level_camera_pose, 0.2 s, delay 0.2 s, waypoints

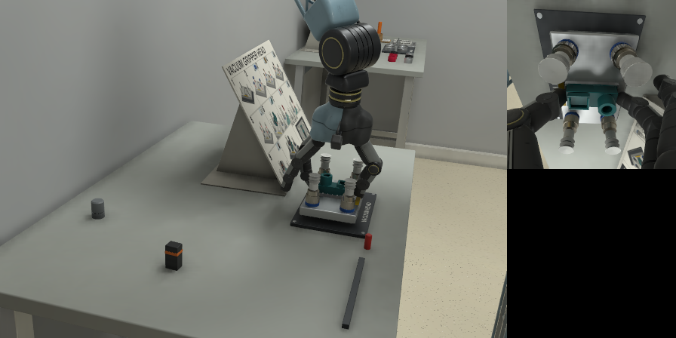R 186 428 1068, 3 99 16, -96 -1 29, 69, tips 0 -47 175, 30 95 176, 0 46 178, -30 95 176. Base. Camera 488, 2 35 93, 100 -5 0
R546607517503599516404499529069t500500500i500500500m500500500r500500500 B500500500

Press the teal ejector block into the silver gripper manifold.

R546604517503599515404499529080t500493500i500509495m500506500r500510495 B501500500
